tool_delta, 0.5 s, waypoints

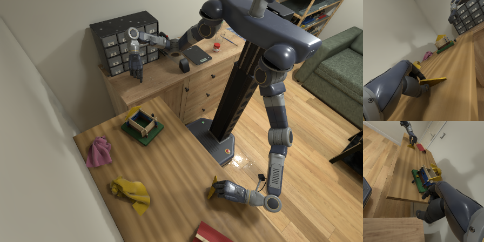R -180 771 835, 4 99 -15, 23 -16 -96, 21, tips 15 22 124, 15 72 126, 6 43 74, -10 40 66, -21 39 60. L 233 873 247, -57 79 24, 76 61 -23, 0, tips 15 -36 124, 16 -56 126, 7 -44 71, -10 -40 63, -21 -39 57. Base. Camera 904, 7 82 57, 100 -8 0

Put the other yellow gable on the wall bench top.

R500500500500500500499t500500500i500500500m500500500r500500500l500500500 L502510473500500500523t500516500i499483500m500500503r500500502l500500502 B500500500
